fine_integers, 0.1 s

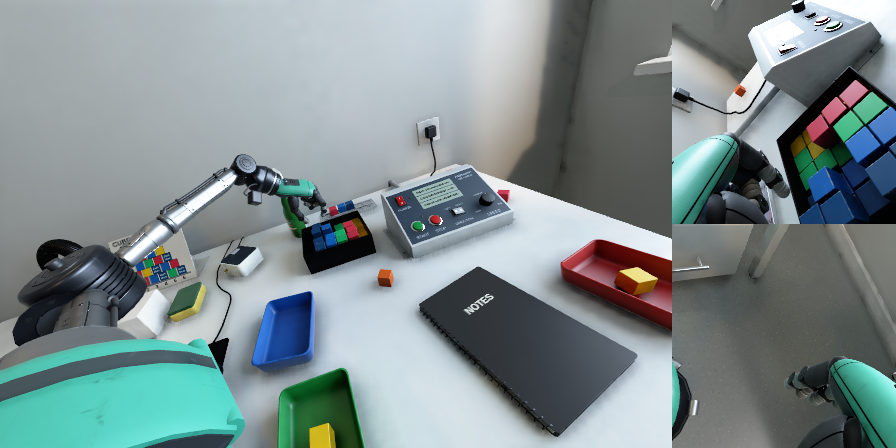R 168 -340 517, -33 0 -94, 94 0 -33, 96, tips 15 -12 123, 21 106 124, 4 106 125, -13 107 122, -28 104 102. L 534 587 834, 18 14 -98, -84 54 -7, 20, tips 15 -22 124, 15 -71 125, 7 -44 74, -10 -40 66, -21 -39 59. Base. Head 48 15. Camera 233 69 1116, 50 72 -48, 69 -67 -28
16774,-34045,51691,-20338,-20385,3437,9600,1497,-1198,12308,2111,10566,12423,395,10620,12530,-1255,10670,12162,-2816,10436,10222,53389,58738,83393,-14037,25615,507,2042,1483,-2218,12427,1501,-7146,12537,654,-4373,7444,-974,-4022,6590,-2137,-3938,5937,0,0,0,8362,2614

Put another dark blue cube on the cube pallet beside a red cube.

16795,-34046,51669,-20334,-20380,3445,9600,1493,-1193,12310,2112,10562,12425,394,10616,12531,-1256,10666,12164,-2816,10434,10224,53065,58957,82763,-13841,25766,560,2051,1494,-2209,12429,1494,-7123,12532,650,-4384,7466,-976,-4013,6589,-2098,-3953,5850,-1,-4,-1,8348,2635
